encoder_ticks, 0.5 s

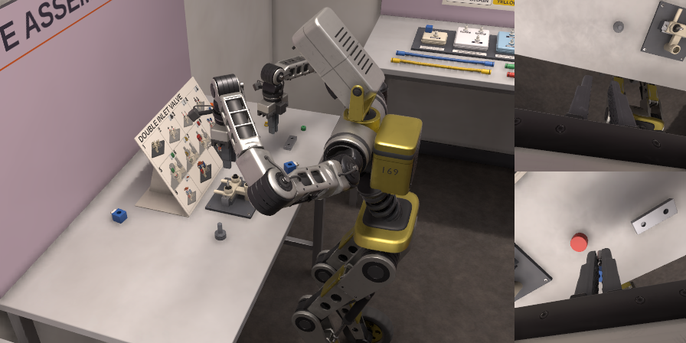R joints 89 52 -79 120 -86 99 -93, 372 -191 121, 0 -1 -100, -32 -95 1, 7. L joints 144 65 -104 109 -56 115 -130, 319 301 322, 0 0 -100, 1 -100 0, 23. Torso joints 380. Base. Camera -211 1453 1190, 30 -76 -58, -94 -35 -2
3058,2642,1147,3414,1072,3178,986,7,3684,2785,869,3289,1412,3360,568,23,380,0,0,2048

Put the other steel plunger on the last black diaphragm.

3074,2338,1114,3231,1045,3157,975,0,3682,2789,868,3294,1410,3357,568,23,383,0,0,2048
